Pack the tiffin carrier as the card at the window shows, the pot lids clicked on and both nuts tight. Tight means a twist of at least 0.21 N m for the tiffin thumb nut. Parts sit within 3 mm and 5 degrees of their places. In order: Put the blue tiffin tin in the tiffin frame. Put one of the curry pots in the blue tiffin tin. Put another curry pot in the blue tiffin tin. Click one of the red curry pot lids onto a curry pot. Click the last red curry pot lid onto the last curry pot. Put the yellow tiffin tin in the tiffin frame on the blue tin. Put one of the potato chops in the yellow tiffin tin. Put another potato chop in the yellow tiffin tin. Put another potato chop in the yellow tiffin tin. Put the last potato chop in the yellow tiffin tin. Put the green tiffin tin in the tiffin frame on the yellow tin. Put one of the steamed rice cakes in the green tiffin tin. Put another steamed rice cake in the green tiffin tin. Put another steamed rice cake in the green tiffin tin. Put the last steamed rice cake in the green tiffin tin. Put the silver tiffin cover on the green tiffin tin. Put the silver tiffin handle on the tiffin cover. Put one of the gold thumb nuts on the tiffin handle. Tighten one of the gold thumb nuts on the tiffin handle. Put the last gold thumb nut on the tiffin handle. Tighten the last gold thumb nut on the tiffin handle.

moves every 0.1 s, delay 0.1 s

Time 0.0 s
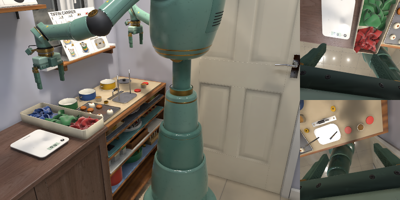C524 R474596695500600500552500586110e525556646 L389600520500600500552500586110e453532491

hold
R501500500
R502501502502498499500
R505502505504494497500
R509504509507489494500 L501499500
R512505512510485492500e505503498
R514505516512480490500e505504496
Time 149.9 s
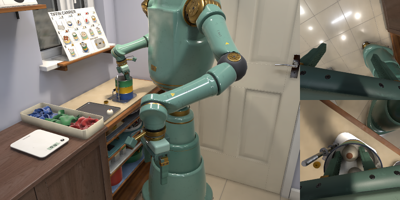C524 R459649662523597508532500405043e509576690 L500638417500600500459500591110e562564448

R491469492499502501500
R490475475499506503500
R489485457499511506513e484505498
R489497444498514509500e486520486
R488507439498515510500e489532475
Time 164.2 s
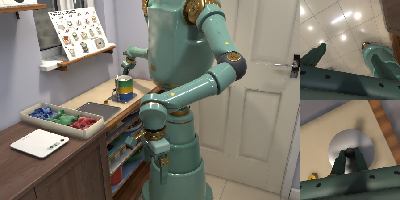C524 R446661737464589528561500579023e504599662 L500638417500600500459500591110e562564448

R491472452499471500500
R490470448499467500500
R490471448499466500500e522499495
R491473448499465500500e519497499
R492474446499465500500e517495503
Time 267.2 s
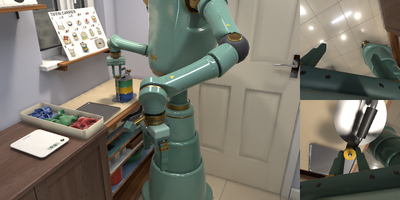C524 R444635645500600500600500510041e515592641 L500626417500600500459500591110e562549448

hold
hold
R500499500500496500500
R500500500500478500500
R500500500500458500500
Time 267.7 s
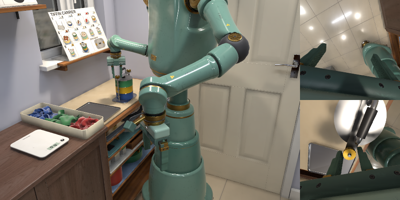C524 R445635644500600500598500522035e516591644 L500626417500600500459500591110e562549448

R500500500500448500500
R500499500499449500500
R500499500499467500500
R500500500499487500495
R500500500
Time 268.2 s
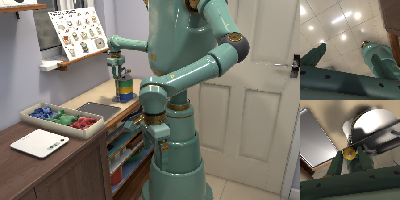C524 R444635645500600500563500578030e515587658 L500626417500600500459500591110e562549448

R500500500500501500495
hold
R500500500500501500495
hold
R500499500500502500500
R500500501500509500500
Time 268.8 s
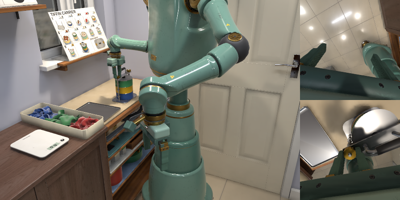C524 R444635645500600500563500578027e515587658 L500626417500600500459500591110e562549448

R500500501500516501500
R500500501500521501500
R501500501500521500500
R501500500500514500500
R501500500500506500505
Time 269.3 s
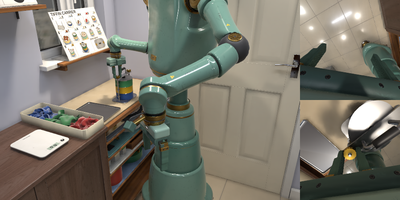C524 R444635644500600499582501557029e516589653 L500626417500600500459500591110e562549448

hold
hold
hold
hold
hold
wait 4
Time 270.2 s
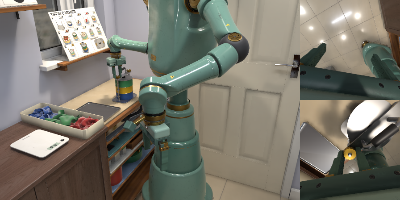C524 R444635644499600499583501556029e516589652 L500626417500600500459500591110e562549448

hold
hold
hold
hold
hold
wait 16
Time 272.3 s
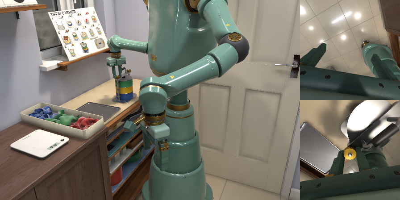C524 R444635644500600499583501556029e516589652 L500626417500600500459500591110e562549448

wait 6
R500500501
hold
hold
hold
hold
hold
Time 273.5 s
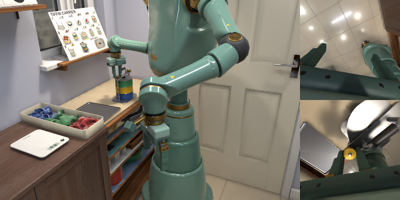C524 R444635644500600499583501556029e516589652 L500626417500600500459500591110e562549448

hold
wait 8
R501500501500511500500
R501500501500522500500
R501500501500528500500
R501500500500527500505
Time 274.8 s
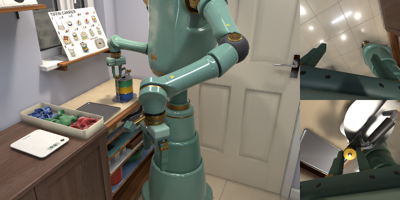C524 R444635644499600499594501534030e516590647 L500626417500600500459500591110e562549448

R502500500500518500500
hold
hold
hold
hold
hold
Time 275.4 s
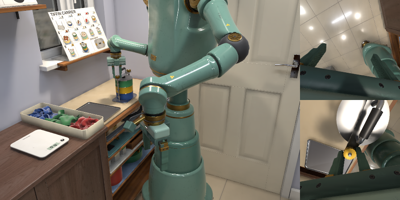C524 R444635644499600499598501519029e516591643 L500626417500600500459500591110e562549448

hold
hold
hold
hold
hold
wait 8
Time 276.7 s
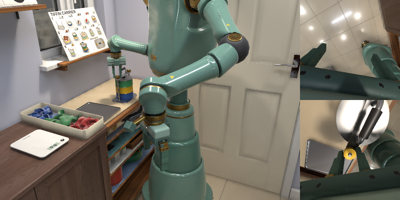C524 R445635644499600499598501519029e516591643 L500626417500600500459500591110e562549448

hold
hold
R500500502501510499504
R500500502501521499500
R500500501500526500500
R500500500500524501500
